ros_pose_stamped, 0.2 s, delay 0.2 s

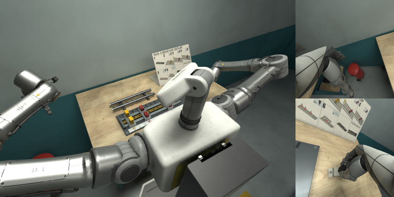R 514 -564 58, 0 0 -100, 91 -42 0, 17, tips 16 33 135, 26 67 136, 7 66 135, -11 44 71. L 525 511 299, 0 0 -100, -82 -57 0, 104, tips 9 10 133, 25 -112 135, 7 -113 135, -11 -113 131. Base. Camera -172 264 815, 67 -33 -66, -44 -90 -1
right_pose: {position: {x: 0.5143, y: -0.5639, z: 0.0578}, orientation: {x: 0.842, y: 0.539, z: 0.000, w: 0.002}}
right_gripper: {position: 0.0170}
right_thumb: {thumb_x: 0.0156, thumb_y: 0.0333, thumb_z: 0.1352}
right_index: {index_x: 0.0258, index_y: 0.0668, index_z: 0.1364}
right_middle: {middle_x: 0.0071, middle_y: 0.0662, middle_z: 0.1355}
right_ring: {ring_x: -0.0108, ring_y: 0.0436, ring_z: 0.0714}
left_pose: {position: {x: 0.5255, y: 0.5113, z: 0.2995}, orientation: {x: -0.887, y: 0.463, z: 0.000, w: 0.001}}
left_gripper: {position: 0.1037}
left_thumb: {thumb_x: 0.0088, thumb_y: 0.0100, thumb_z: 0.1331}
left_index: {index_x: 0.0249, index_y: -0.1124, index_z: 0.1349}
left_middle: {middle_x: 0.0065, middle_y: -0.1126, middle_z: 0.1353}
left_ring: {ring_x: -0.0113, ring_y: -0.1133, ring_z: 0.1313}
base: {forward: 0.0000, left: 0.0000, turn_left: 0.000}

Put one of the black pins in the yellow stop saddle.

right_pose: {position: {x: 0.5141, y: -0.5618, z: 0.1065}, orientation: {x: 0.844, y: 0.536, z: 0.000, w: 0.001}}
right_gripper: {position: 0.0003}
right_thumb: {thumb_x: 0.0166, thumb_y: 0.0491, thumb_z: 0.1299}
right_index: {index_x: 0.0239, index_y: 0.0562, index_z: 0.1327}
right_middle: {middle_x: 0.0061, middle_y: 0.0598, middle_z: 0.1325}
right_ring: {ring_x: -0.0108, ring_y: 0.0437, ring_z: 0.0674}
left_pose: {position: {x: 0.5256, y: 0.5112, z: 0.2994}, orientation: {x: -0.887, y: 0.463, z: -0.001, w: 0.001}}
left_thumb: {thumb_x: 0.0088, thumb_y: 0.0099, thumb_z: 0.1331}
